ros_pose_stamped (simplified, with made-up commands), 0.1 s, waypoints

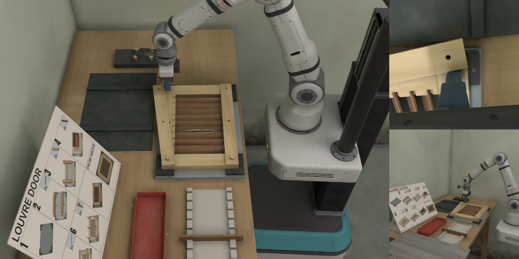R 531 -47 42, 0 0 -100, 6 -100 0, 0. Base. Camera 374 1135 1175, 3 -66 -75, -100 -5 0
pose: {position: {x: 0.5309, y: -0.0473, z: 0.0418}, orientation: {x: -1.000, y: -0.029, z: -0.001, w: 0.000}}
gripper: {position: 0.0000}
base: {forward: 0.0000, left: 0.0000, turn_left: 0.000}

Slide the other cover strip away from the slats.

pose: {position: {x: 0.4832, y: -0.0495, z: 0.0410}, orientation: {x: -1.000, y: -0.029, z: 0.002, w: 0.001}}
gripper: {position: 0.0004}
base: {forward: 0.0002, left: 0.0000, turn_left: 0.000}
